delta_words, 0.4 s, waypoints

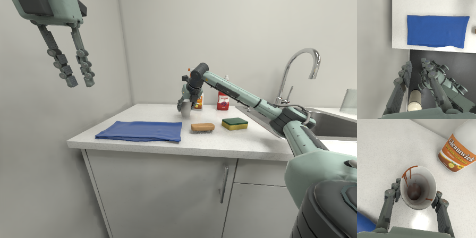R 38 169 646, -18 74 65, 96 0 26, 56. L -249 6 316, -4 97 24, 99 0 17, 28. Camera 222, 0 34 94, 100 0 0

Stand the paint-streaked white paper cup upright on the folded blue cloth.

R left 38 up 44 near 39 ccw 4 open 15 L right 0
